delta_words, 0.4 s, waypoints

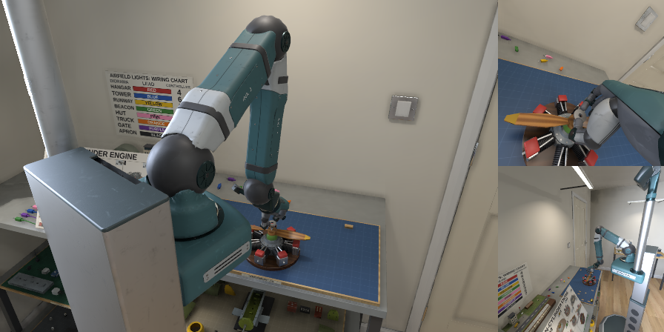R 64 679 907, -15 98 16, 74 0 68, 10, tips 17 30 106, 18 65 107, 6 44 68. Base. Camera 794, 0 47 89, 100 1 0

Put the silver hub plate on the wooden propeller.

R down 5 tipaway 1 cw 2 tipleft 1 close 3t500502499i500498499m500500500 B500500500
